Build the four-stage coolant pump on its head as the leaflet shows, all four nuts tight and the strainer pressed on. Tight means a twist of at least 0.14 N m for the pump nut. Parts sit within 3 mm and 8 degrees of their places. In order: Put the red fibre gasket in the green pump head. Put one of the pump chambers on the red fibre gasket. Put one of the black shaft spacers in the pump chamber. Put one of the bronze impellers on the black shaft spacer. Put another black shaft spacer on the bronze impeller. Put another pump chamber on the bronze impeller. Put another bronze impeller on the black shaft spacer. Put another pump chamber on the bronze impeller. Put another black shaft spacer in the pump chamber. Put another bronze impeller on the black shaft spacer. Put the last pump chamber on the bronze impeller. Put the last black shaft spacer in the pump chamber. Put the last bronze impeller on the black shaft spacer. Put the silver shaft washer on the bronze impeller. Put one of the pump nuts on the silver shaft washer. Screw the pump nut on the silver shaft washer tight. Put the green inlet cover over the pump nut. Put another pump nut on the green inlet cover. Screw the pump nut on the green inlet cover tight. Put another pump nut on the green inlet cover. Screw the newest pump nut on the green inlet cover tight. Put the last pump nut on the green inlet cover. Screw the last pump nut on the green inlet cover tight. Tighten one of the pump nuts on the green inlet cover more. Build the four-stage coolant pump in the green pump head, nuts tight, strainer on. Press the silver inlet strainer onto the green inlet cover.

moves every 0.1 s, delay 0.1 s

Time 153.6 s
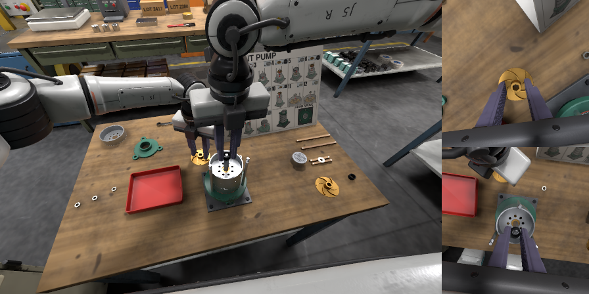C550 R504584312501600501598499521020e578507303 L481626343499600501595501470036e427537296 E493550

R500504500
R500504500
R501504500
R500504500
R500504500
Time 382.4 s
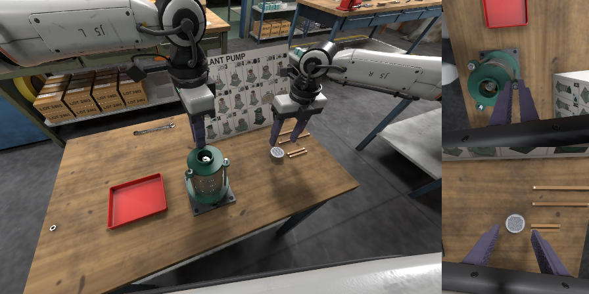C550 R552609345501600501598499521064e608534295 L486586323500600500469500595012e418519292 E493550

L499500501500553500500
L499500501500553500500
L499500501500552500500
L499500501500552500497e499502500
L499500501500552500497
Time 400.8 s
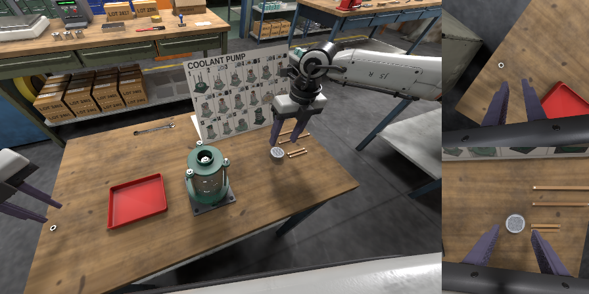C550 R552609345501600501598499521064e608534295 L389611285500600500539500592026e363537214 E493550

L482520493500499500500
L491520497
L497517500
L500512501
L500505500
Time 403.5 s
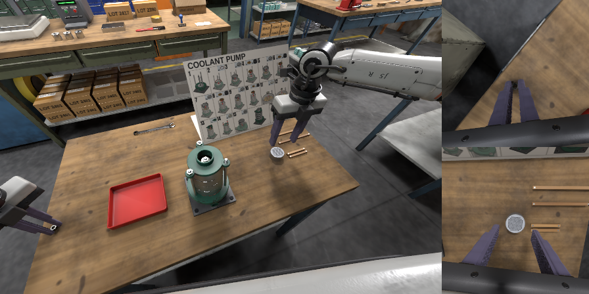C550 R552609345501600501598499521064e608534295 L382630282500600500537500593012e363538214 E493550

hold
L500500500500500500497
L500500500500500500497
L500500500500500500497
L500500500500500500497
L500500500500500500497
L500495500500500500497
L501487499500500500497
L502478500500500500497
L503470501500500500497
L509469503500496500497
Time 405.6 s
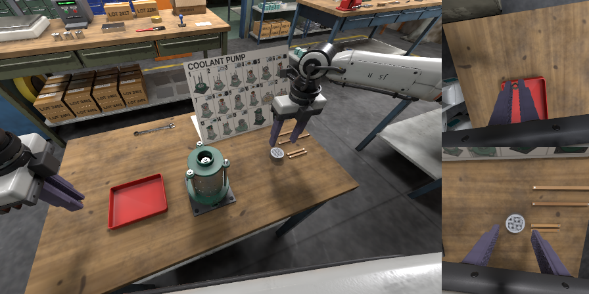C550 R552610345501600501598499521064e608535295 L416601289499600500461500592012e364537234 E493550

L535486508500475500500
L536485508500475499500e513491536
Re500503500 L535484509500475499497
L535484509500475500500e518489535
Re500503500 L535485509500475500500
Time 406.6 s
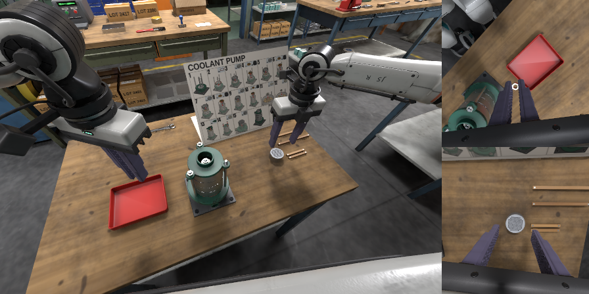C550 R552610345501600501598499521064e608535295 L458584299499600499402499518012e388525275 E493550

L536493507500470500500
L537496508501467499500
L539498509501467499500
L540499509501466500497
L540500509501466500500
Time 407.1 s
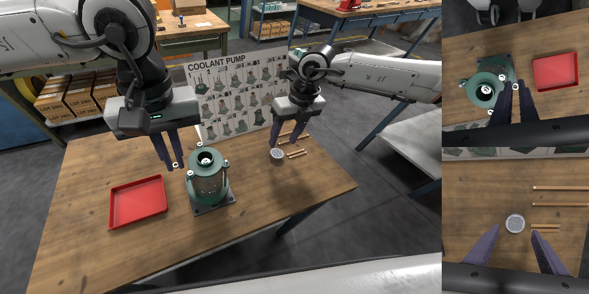C550 R552610345501600501598499521064e608535295 L477582304499600499407499464012e402521285 E493550

L539501509500466499500e536490511
L537500508500466499500
L535499508501468500500
L532499508501471500500
L525503506501478499500
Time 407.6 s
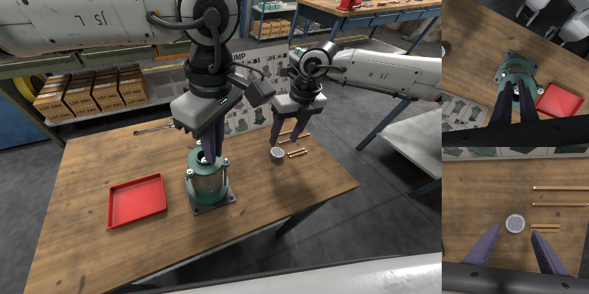C550 R552609345501600501598499521064e608535295 L499581309499600499451499413012e427514292 E493550

L514507503501488499500
L506507501500495499500
hold
L500501500500500500500
L500500500
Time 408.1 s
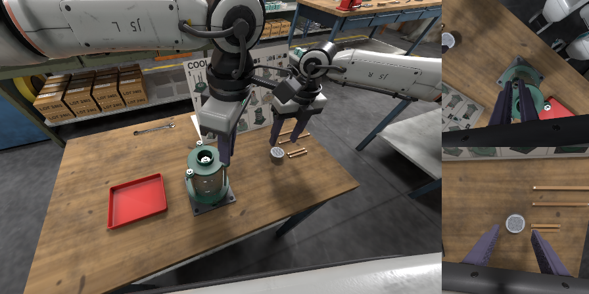C550 R552609345501600501598499521064e608535295 L504583310500600500462500408012e430514293 E493550

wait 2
L500501500
L500502500
hold
L500501499
hold
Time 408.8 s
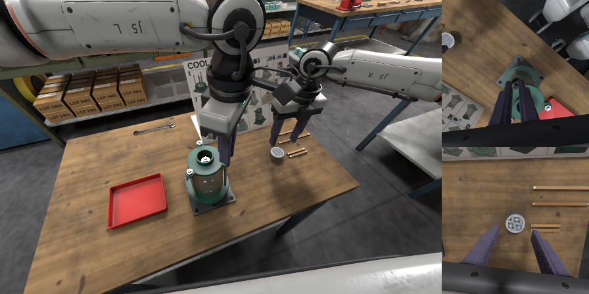C550 R552609345501600501598499521064e608535295 L504584310500600500462500408012e430515293 E493550

hold
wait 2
L500501500
hold
L500502500
L501502500
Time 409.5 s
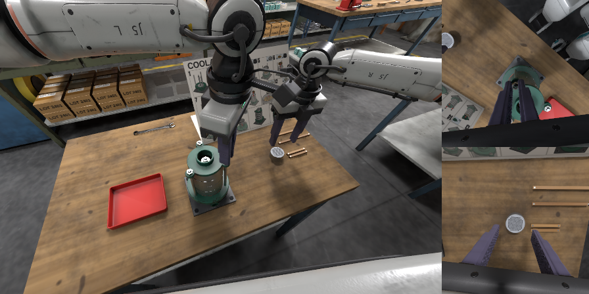C550 R552609345501600501598499521064e608535295 L504584309500600500462500408012e430515293 E493550

L501502500500501500500
L500501500500506500500
L500501500500512500500
L500501500500521500500
L500501500500530500500
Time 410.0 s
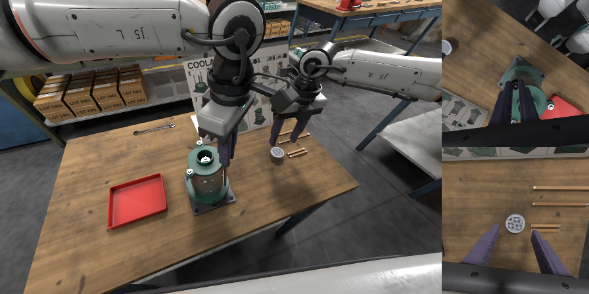C550 R552609345501600501598499521064e608535295 L504585309500600500449500414012e430516294 E493550

L500501500500538500500
L501500500500545500500
L501500500500548500500
L501500500500549499500
L500501500500549499500
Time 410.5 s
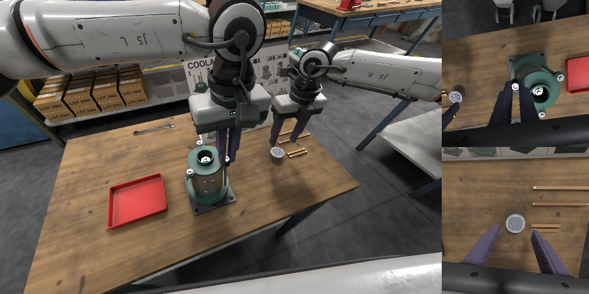C550 R552609345501600501598499521064e608535295 L504585309499600500403499477012e430519295 E493550

L500500500500549500500
L500500500500549500500
L500500500500549500500
L500500500500549500500
L500501500500549500500
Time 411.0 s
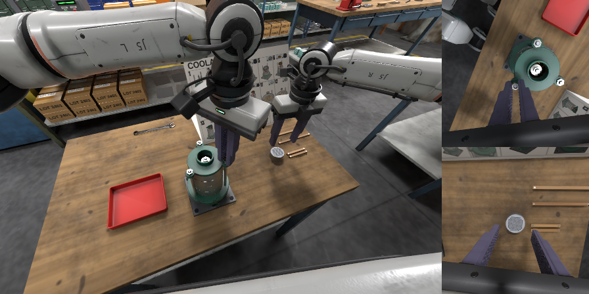C550 R552609345501600501598499521064e608535295 L503585309500600500424499565012e430523295 E493550

L500501500499549500500
L501500501499549500500
L501500501500549500500
L501500501500548500500
L501499501500548500500
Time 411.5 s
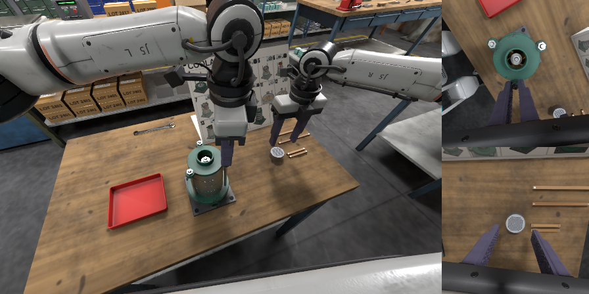C550 R552609345501600501598499521064e608535295 L503585309499600500508500600012e430526296 E493550

L501499501500549499500
L501499501500549499500
L501500502500549500500
L501500502500549500500
L501500502500549500500
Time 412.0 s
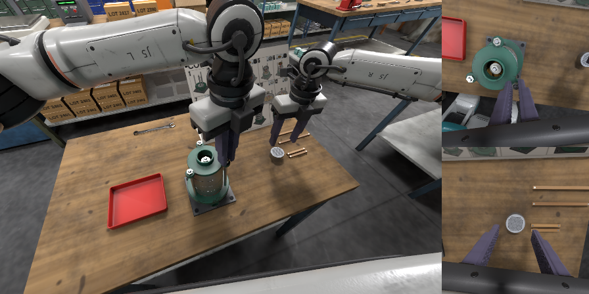C550 R552609345501600501598499521064e608535295 L503586310499600500585501553012e431528296 E493550

L501500502500549499500
L501500502500549499500
L501500502501548500500
L501500501501548500500
L501500501500549500500
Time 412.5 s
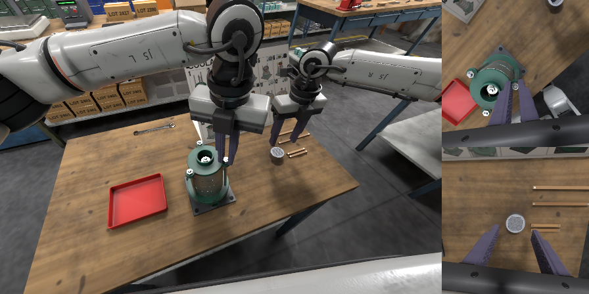C550 R552609345501600501598499521064e608535295 L503586310500600500589500454012e431530296 E493550

L501500501500546500514
L501500501500528499510
L501500501501510499500
hold
L500500501500496500500
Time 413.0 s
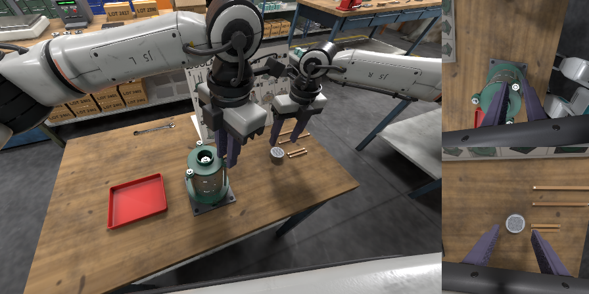C550 R552609345501600501598499521064e608535295 L504586310500600500560500420026e431531296 E493550

L500500500500477500500
L500500499500457500500
L500500499500449500500
L500500500500448500500
L500500500500448500500
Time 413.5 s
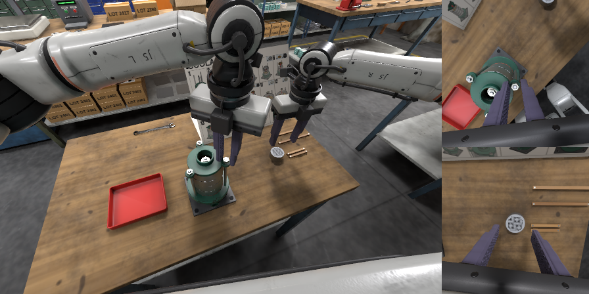C550 R552609345501600501598499521064e608535295 L503586310500600501596500472022e431530296 E493550

L500500500500447500500
L499500500500447500500
L499500499500448500500
L500500499500448500500
L500500500500447500500
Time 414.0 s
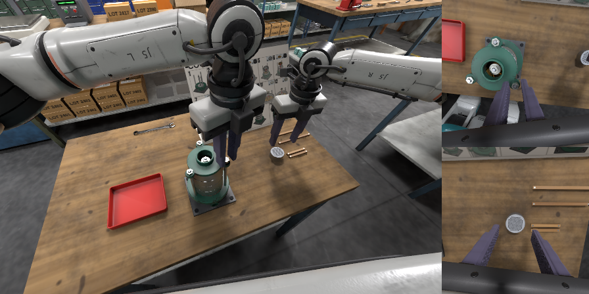C550 R552609345501600501598499521064e608535295 L503586309499600500575500566022e431528296 E493550

L500500500500447499500
L500500500501448500500
L500500500500448500500
L500500500500447500500
L500500500500447500500
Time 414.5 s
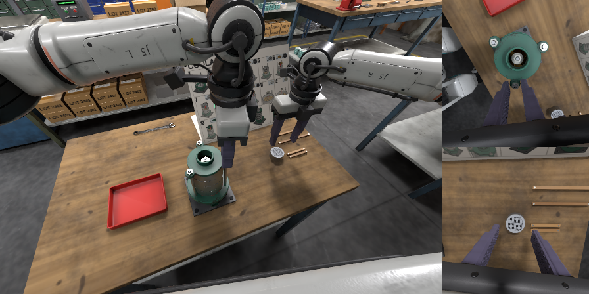C550 R552609345501600501598499521064e608535295 L503586309499600500474500597022e430525296 E493550

L500500500501448500500
L500500500501448500500
L500499500500448500500
L500499500500447500500
L500500500500447500500
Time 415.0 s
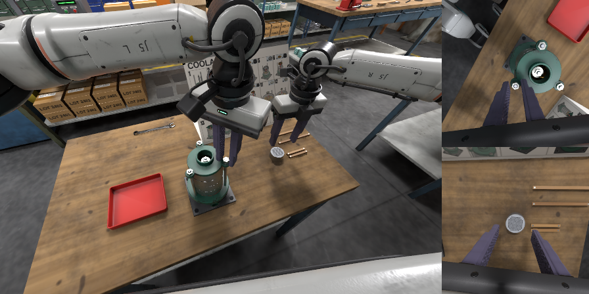C550 R552609345501600501598499521064e608535295 L503585309499600500408499540022e430523295 E493550

L500500500500448500500
L500500501501448500500
L500500501501447500500e499490498
L500501500500447500500
L500500500500448500500
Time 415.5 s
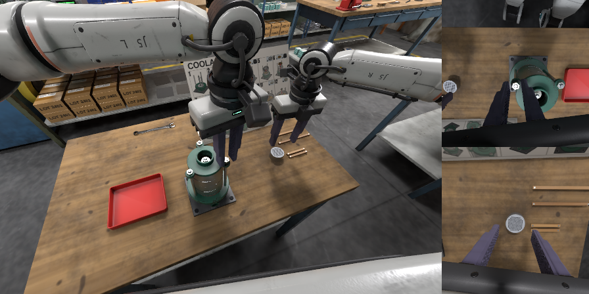C550 R552609345501600501598499521064e608535295 L504586309500600500424500435022e430519294 E493550

L500500500500452500500
L500500500500470500500
hold
L500500500500499500500
hold
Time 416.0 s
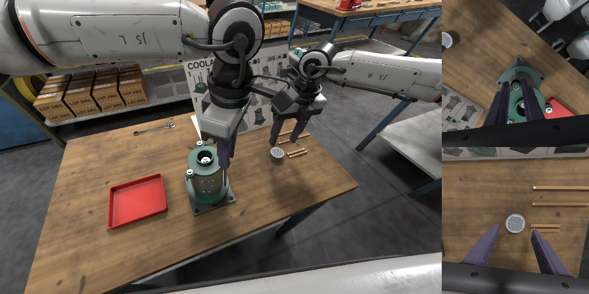C550 R552609345501600501598499521064e608535295 L504586310500600500461500408022e430517294 E493550

L500500500500500500487
hold
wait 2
L501500501500504500500
L500500500500522500500
L500500500500542499497
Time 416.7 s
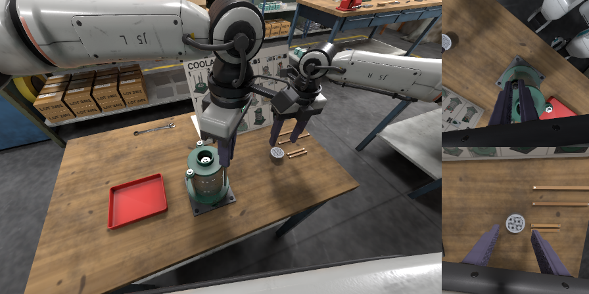C550 R552609345501600501598499521064e608535295 L504586309499600500448499414012e430517294 E493550

L500500500500551499497
L500500500500553500500
L500500501500553500500
L500500501500552500497
L500500501500552500500
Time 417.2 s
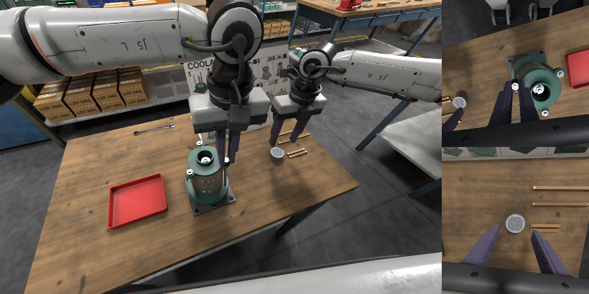C550 R552609345501600501598499521064e608535295 L503586309499600500400499497012e430522295 E493550

L500500501500552500497
L501500501500552500497
L501500501500553500500
L501500501500553499500
L501500500500552499500
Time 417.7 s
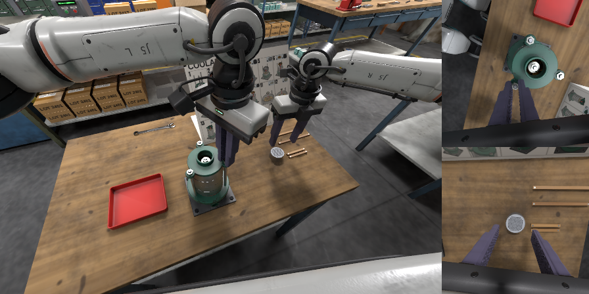C550 R552609345501600501598499521064e608535295 L503586309499600500444499583012e430525296 E493550

L501500500500552500500
L501500500500553500500
L501500501499553500500
L501500500499552500500
L501500500500552499500
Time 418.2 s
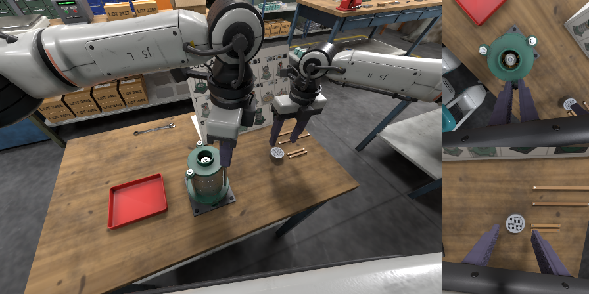C550 R552609345501600501598499521064e608535295 L503586309499600500540500592012e431527296 E493550

L501500500500553499500
L501500500500553500500
L501500500500552500500
L501500500500552500500
L501500500500553500500
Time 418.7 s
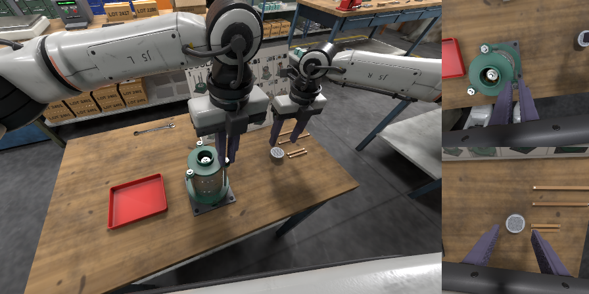C550 R552609345501600501598499521064e608535295 L503586309500600501597500526012e430529296 E493550

L500500500500553500500
L500500500500553500497
L500500500499552500500
L500500500499548500510
L500500500500530500500
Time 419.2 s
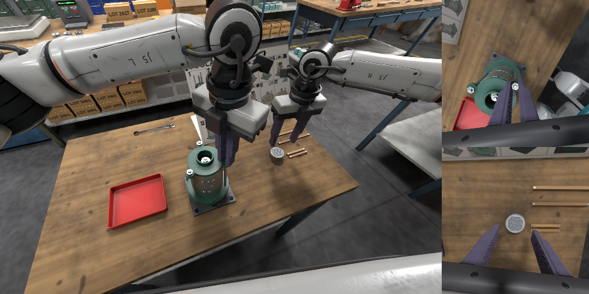C550 R552609345501600501598499521064e608535295 L503586310500600500574500433012e430531296 E493550

L500500500501511500500
hold
hold
hold
L500500500500496500500
L500500500500477500500
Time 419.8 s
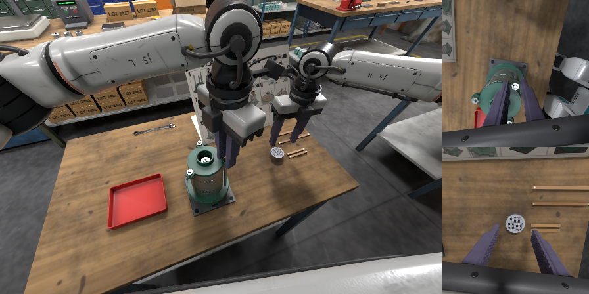C550 R552609345501600501598499521064e608535295 L503586310500600500561500421022e430531296 E493550

L500500500500457500500
L500500500500449500500
L500500500500448500500
L500500500500448500500
L500500500500448500500
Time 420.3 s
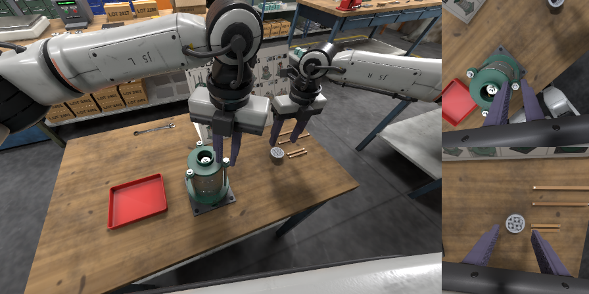C550 R552609345501600501598499521064e608535295 L503586310500600501600500492022e430530296 E493550

L500500500500447500500
L500500500500447500500
L500500500500448499500
L500500499500448499500
L500500499500447500500
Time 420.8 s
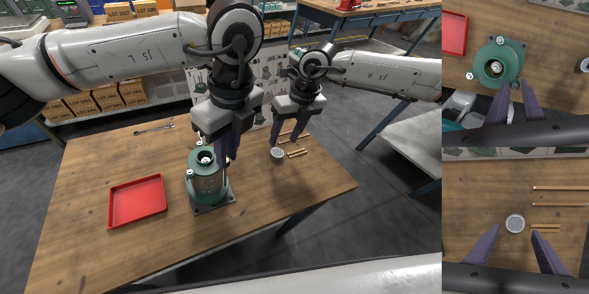C550 R552609345501600501598499521064e608535295 L503586309500600500560500580022e430528296 E493550

L500500500500447500500
L500500500500448500500
L500500500500448500500
L500500501500448500500
L500500500500448500500
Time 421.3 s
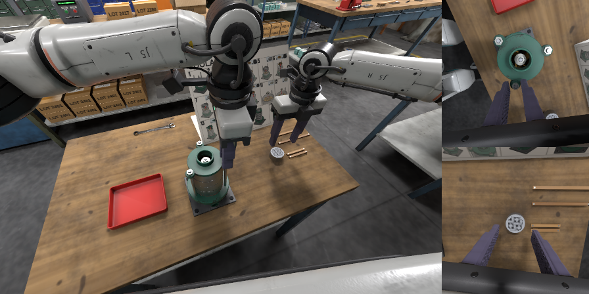C550 R552609345501600501598499521064e608535295 L503586309499600500465500594022e430526296 E493550

L500500500501447500500
L500500500501447500500
L500500500500448500500
L500500500500448500500
L500500500500447500500e500491498
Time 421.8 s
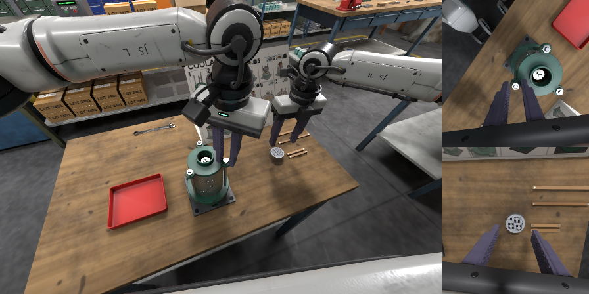C550 R552609345501600501598499521064e608535295 L503586309500600500405500530022e430524295 E493550

L500500500500447500500
L500500501500448500500
L500500500500448500500
L500499500500447500500
L500500500500451500500
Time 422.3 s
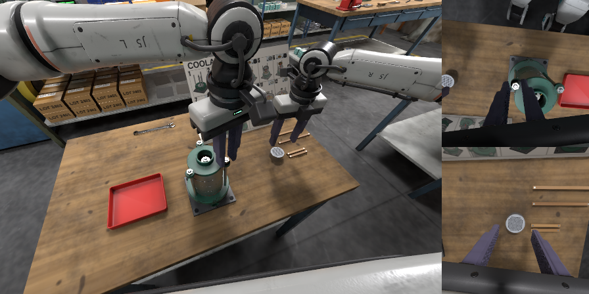C550 R552609345501600501598499521064e608535295 L504586309500600500424500435022e430519294 E493550

L500500500500470500500
L500500500500490500500
hold
hold
L500500500500500500487
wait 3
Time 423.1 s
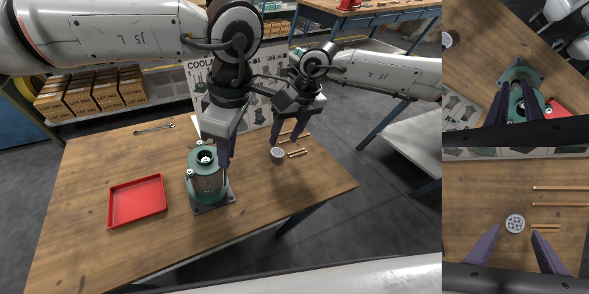C550 R552609345501600501598499521064e608535295 L504586310500600500462500408022e430517294 E493550

hold
hold
L500500500500504500500
L500500500500523500497
L500500500500542500497
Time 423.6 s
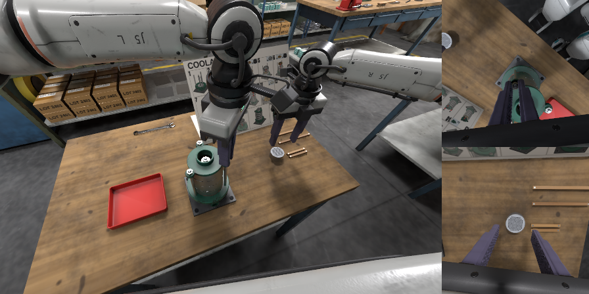C550 R552609345501600501598499521064e608535295 L504586309500600500460500409012e430517294 E493550

L500500501500551500497
L500500501500553500497
L500500501500552500500
L500500501500552500500
L500500501500553500500
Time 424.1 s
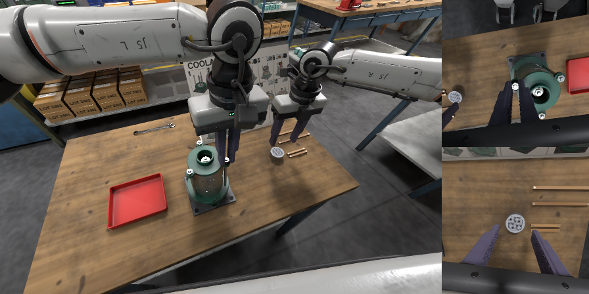C550 R552609345501600501598499521064e608535295 L503586309500600500403499477012e430521295 E493550

L500500501500553500497
L500500501500552500497
L500500500500552500500
L500500500500552500497
L500500500500553500500
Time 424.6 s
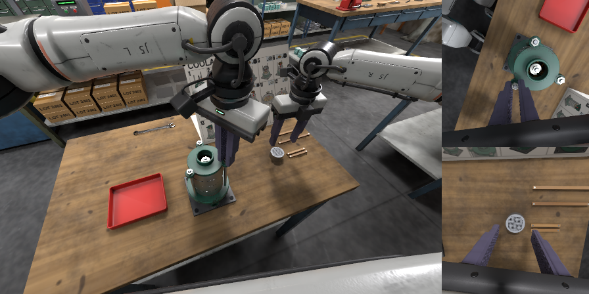C550 R552609345501600501598499521064e608535295 L503586309499600500436499576012e430525296 E493550

L500500500500553500497
L501500500499552500497
L500500501499552500497
L500500501500553500500
L500500501500553500500
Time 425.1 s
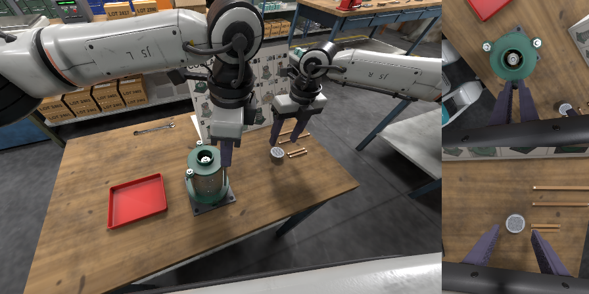C550 R552609345501600501598499521064e608535295 L503586309499600500521500598012e430527296 E493550

L500500500500552500500
L500500500500552500500
L500500500500552500500
L500500500500553500500
L500500500500553500500
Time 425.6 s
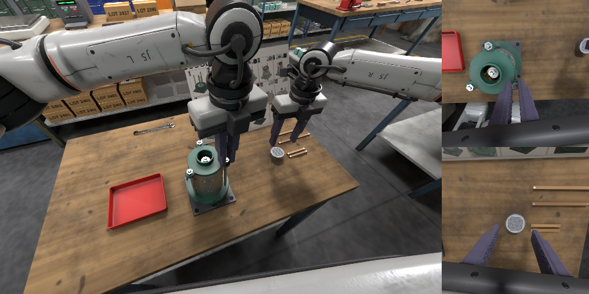C550 R552609345501600501598499521064e608535295 L503586309500600501594500535012e430529296 E493550

L500500500500552500500
L500500500500552501500
L500500500500553501497
L500500500499549500514
L500500500499530500510
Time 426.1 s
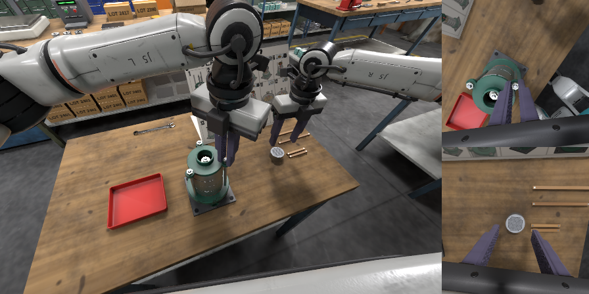C550 R552609345501600501598499521064e608535295 L503586310500600501579500439012e430531296 E493550

L500500500500510500500
hold
hold
hold
L500500500500496500500
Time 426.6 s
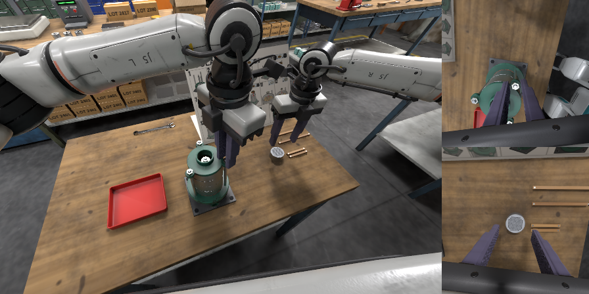C550 R552609345501600501598499521064e608535295 L503586310500600500561500420022e430531296 E493550

L500500500500478500500
L500500500500458500500
L501500500500449500500
L501500500500448500500
L500500500500448500500
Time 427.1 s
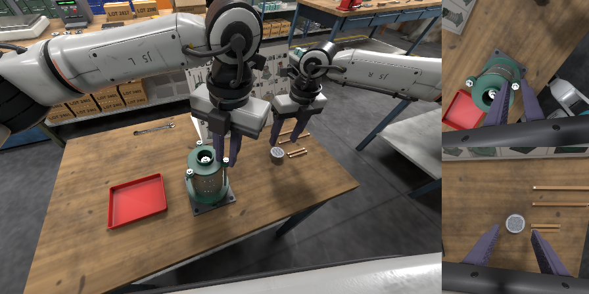C550 R552609345501600501598499521064e608535295 L503586310500600500593500462022e430530296 E493550

L500500500500447500500
L500500500500447500500
L500500500500448500500
L500500500500448500500
L500500500500447500500
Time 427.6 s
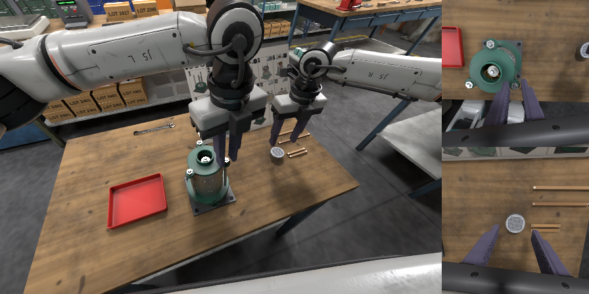C550 R552609345501600501598499521064e608535295 L503586309499600500581500558022e430529296 E493550

L500500500500447500500
L499500501501448500500
L499500501501448500500
L500500500500447500500
L500500500500447500500
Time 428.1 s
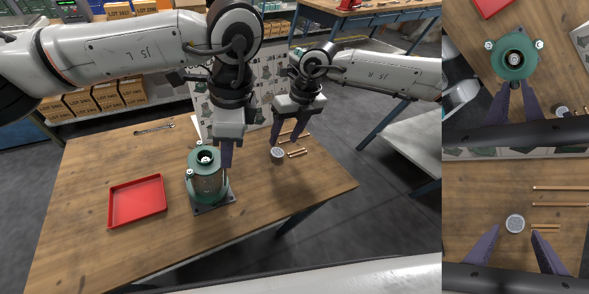C550 R552609345501600501598499521064e608535295 L503586309499600500494500600022e430526296 E493550

L500500500500448500500
L500500500500448500500
L500500500501447500500
L500499500501447500500
L500499500500448500500
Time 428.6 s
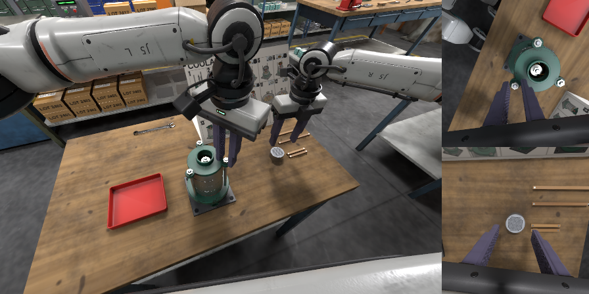C550 R552609345501600501598499521064e608535295 L503586309499600500412499548022e430524295 E493550

L500500500500448500500
L500501500500448500500
L500500499501448500500
L500500500501447500500
L500500500500447500500
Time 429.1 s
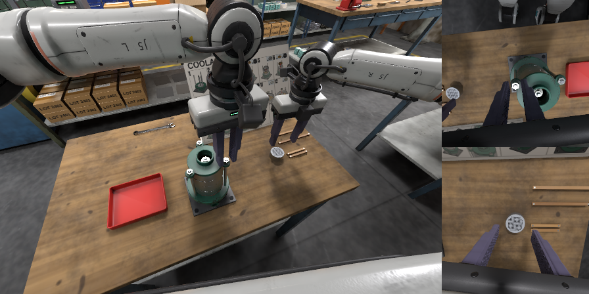C550 R552609345501600501598499521064e608535295 L504586309500600500412500452022e430521295 E493550

L500500500500451500500
L500500500500470500500
L500500500500490500500
hold
hold
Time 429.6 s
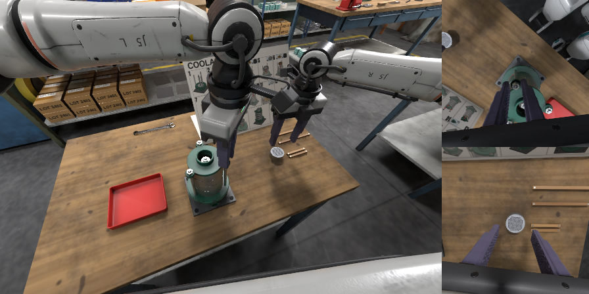C550 R552609345501600501598499521064e608535295 L504586310500600500462500408022e430518294 E493550

L500500500500500500487
hold
hold
hold
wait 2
L501500500500513500497
